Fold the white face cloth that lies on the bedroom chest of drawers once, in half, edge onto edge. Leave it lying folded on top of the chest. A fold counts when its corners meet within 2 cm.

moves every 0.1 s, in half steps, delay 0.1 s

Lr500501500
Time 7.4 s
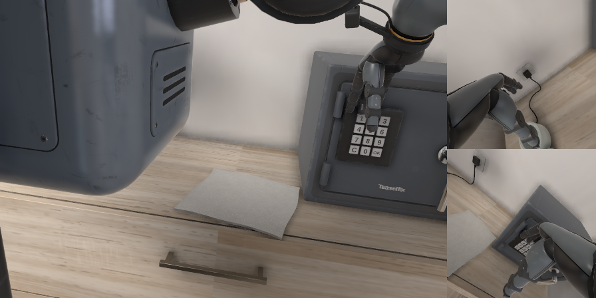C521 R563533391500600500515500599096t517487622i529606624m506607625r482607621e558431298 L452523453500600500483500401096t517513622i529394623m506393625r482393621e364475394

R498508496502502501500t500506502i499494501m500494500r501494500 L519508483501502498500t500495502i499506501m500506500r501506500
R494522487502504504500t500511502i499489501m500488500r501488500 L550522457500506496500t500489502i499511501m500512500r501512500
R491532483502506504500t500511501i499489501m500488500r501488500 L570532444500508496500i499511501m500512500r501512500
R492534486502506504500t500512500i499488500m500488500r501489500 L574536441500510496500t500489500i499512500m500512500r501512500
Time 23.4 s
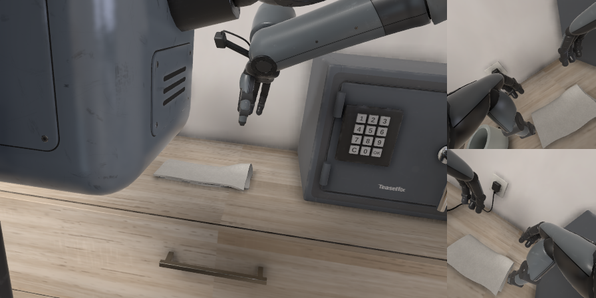C521 R515547434488599505513497599070t516504624i527590625m506590625r484590621e578475343 L476548440513599501481504402069t517496623i527410624m506410625r484410621e377488400

R484576479479498504500
R483594481476500505500e487528534
R487592490476500505500
R493578496480500502500
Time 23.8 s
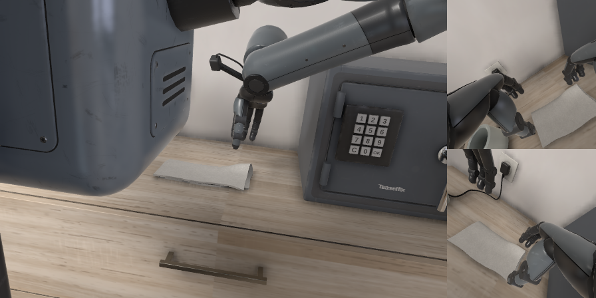C521 R512563430485598490512511599070t516503624i528590625m506590625r484590621e576480348 L476548440513599501481504402069t517496623i527410624m506410625r484410621e377488400

R497562501485500503500
R500546512
R504536521
R505526524
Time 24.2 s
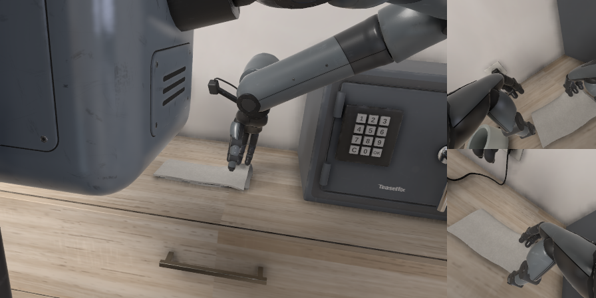C521 R511576432483597481512521597070t516503624i528590625m506590625r484590621e572486354 L476548440513599501481504402069t517496623i527410624m506410625r484410621e377488400

R504518525
R503514523
R503512518
R502510513500498500500
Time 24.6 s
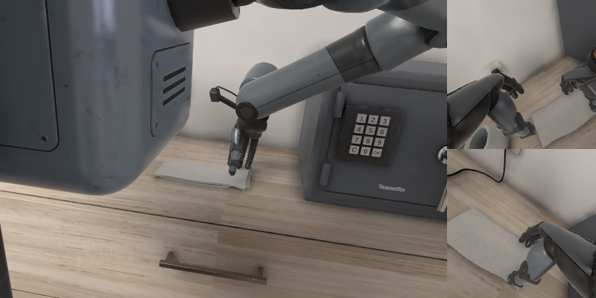C521 R512581437483597481512521597070t516503624i528590625m506590625r484590621e570489358 L476548440513599501481504402069t517496623i527410624m506410625r484410621e377488400

R502508508e493500508
Re497494505
hold
hold
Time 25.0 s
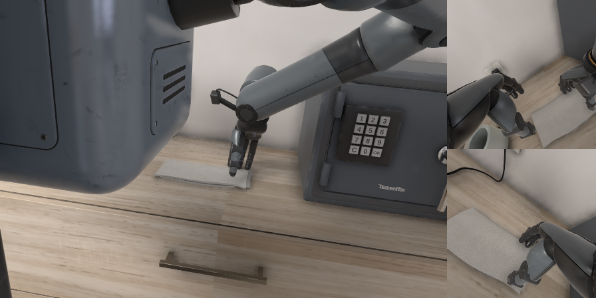C521 R513582438484597481511521597070t516503624i528590625m506590625r484590621e568489360 L476548439513599501481504402069t517496623i527410624m506410625r484410621e377487400

hold
R500492500r500500499
R500480500
R498460499503500499500
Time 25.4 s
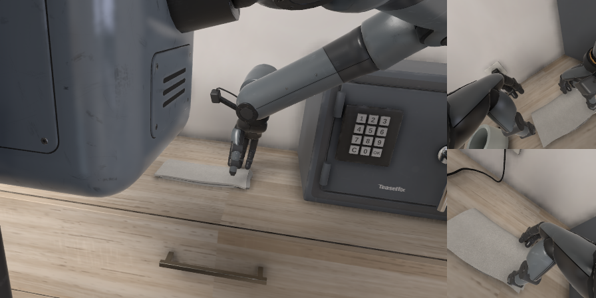C521 R513581438484597481511521597070t516503624i528590625m506590625r484590621e568489359 L476548440513599501481504402069t517496623i527410624m506410625r484410621e377488400

R500444496508502498500
R499428490515502497500r500500501
R498416487520500498500
R497412485521498496500
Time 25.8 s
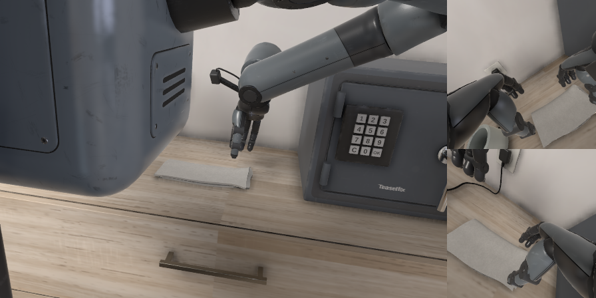C521 R512567437485598490512512599070t516503624i528590625m506590625r484590621e572484355 L476548440513599501481504402069t517496623i527410624m506410625r484410621e377488400

R498414483521500496500e521462459
R509424484515500497500
R519440488510500499500
R514468492
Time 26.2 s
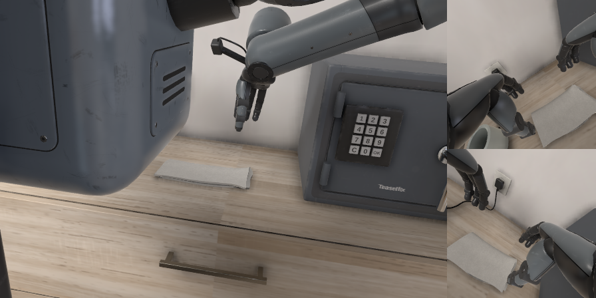C521 R514549434488599504512498599070t516503624i528590625m506590625r484590621e577477346 L476548440513599501481504402069t517496623i527410624m506410625r484410621e377488400

R505488496
hold
hold
hold
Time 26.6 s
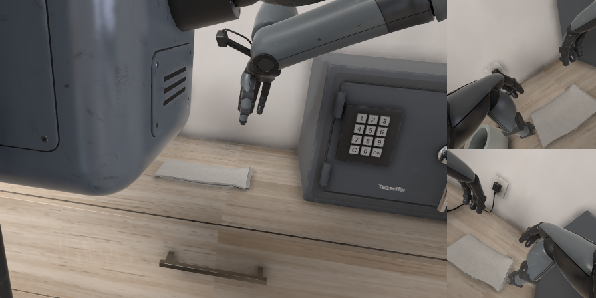C521 R515547433487599505512497599070t516503624i528590625m506590625r484590621e578474342 L476548440513599501481504402069t517496623i527410624m506410625r484410621e377488400

R500500500
hold
hold
hold
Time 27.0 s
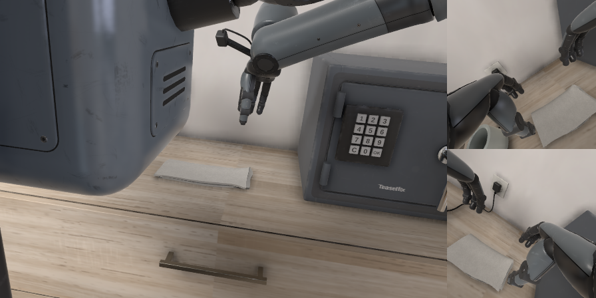C521 R515547433487599505512497599070t516503624i528590625m506590625r484590621e578474342 L476548440513599501481504402069t517496623i527410624m506410625r484410621e377488400

hold
hold
hold
hold
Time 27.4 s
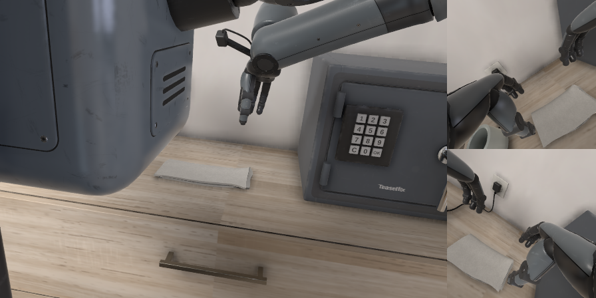C521 R515547433487599505512497599070t516503624i528590625m506590625r484590621e578474342 L476548440513599501481504402069t517496623i527410624m506410625r484410621e377488400

hold
hold
hold
hold
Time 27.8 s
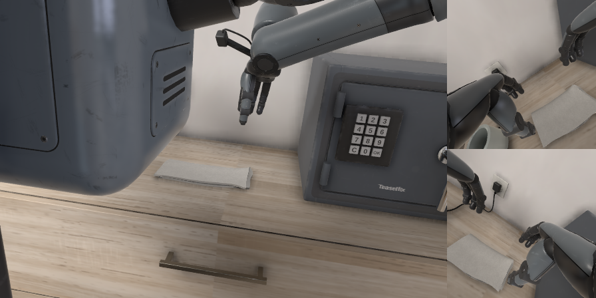C521 R515547433487599505512497599070t516503624i528590625m506590625r484590621e578474342 L476548440513599501481504402069t517496623i527410624m506410625r484410621e377488400

done
